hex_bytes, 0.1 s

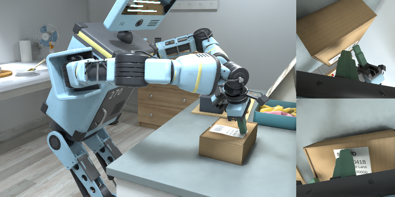R 321 360 923, 30 93 23, -47 35 -81, 0. L 312 348 1049, 2 49 -87, 56 -73 -40, 0. Base. Camera 447, 0 27 96, 100 -1 0

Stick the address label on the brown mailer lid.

800800800800800800F7381B8077FA81481180EFAA800800800
